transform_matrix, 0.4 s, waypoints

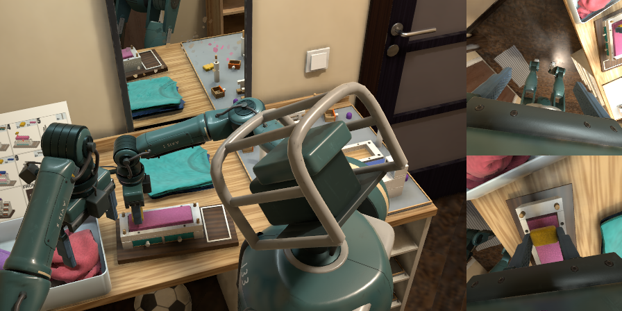R 576 -232 108, 0 0 -100, 61 -79 0, 43. L 405 95 435, 0 0 -100, 0 -100 0, 110. Base. Camera -135 588 1205, 35 -67 -65, -89 -45 -1
right matrix: 0.793 0.609 0.001 0.576 0.609 -0.793 0.004 -0.232 0.003 -0.003 -1.000 0.108; gripper: 0.043
left matrix: 1.000 0.001 0.000 0.405 0.001 -1.000 0.000 0.095 0.000 0.000 -1.000 0.435; gripper: 0.110
base: 0.000 0.000 0.000

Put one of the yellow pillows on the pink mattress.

right matrix: 0.794 0.608 -0.003 0.576 0.608 -0.794 0.004 -0.232 0.000 -0.005 -1.000 0.095; gripper: 0.032
left matrix: 1.000 0.001 0.000 0.406 0.001 -1.000 0.000 0.095 0.000 0.000 -1.000 0.435
